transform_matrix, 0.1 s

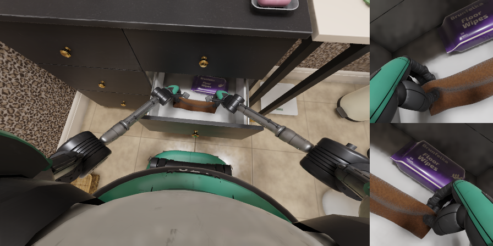R 491 -106 426, -12 18 -98, 99 0 -12, 5, tips 16 38 124, 21 58 125, 4 58 124, -12 54 122, -27 56 109. L 500 95 428, -11 -19 -98, -99 0 11, 4, tips 17 -40 123, 22 -59 125, 4 -59 124, -12 -54 122, -27 -56 109. Base. Head 6 60. Camera 165 7 1157, 27 5 -96, 10 -99 -3
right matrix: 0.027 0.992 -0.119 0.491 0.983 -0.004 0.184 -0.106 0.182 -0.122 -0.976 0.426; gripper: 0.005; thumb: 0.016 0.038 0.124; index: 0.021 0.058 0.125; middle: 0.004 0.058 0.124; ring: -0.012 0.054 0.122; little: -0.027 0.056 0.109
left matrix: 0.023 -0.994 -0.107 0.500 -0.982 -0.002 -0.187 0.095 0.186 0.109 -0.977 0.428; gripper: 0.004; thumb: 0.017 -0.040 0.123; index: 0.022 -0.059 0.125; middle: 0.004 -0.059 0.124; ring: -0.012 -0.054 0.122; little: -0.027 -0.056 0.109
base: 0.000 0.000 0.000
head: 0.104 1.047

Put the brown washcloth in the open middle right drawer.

right matrix: 0.022 0.995 -0.097 0.488 0.982 -0.004 0.188 -0.106 0.186 -0.099 -0.977 0.414; gripper: 0.000; thumb: 0.019 0.067 0.110; index: 0.020 0.042 0.119; middle: 0.005 0.052 0.122; ring: -0.012 0.054 0.121
left matrix: 0.023 -0.996 -0.087 0.497 -0.983 -0.006 -0.186 0.096 0.184 0.090 -0.979 0.416; gripper: 0.000; thumb: 0.019 -0.067 0.110; index: 0.021 -0.043 0.119; middle: 0.004 -0.053 0.122; ring: -0.013 -0.054 0.122
head: 0.105 1.044
